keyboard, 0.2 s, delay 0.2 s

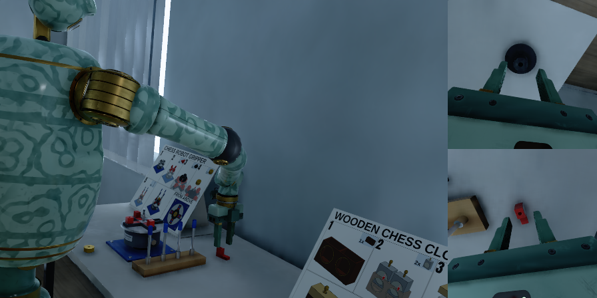R 44 478 1363, 1 100 -1, 74 0 68, 40. L -518 473 1636, -1 100 0, -63 0 78, 52. Base. Camera 528, 1 13 99, 100 -10 0

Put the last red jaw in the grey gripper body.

R> f9 w1
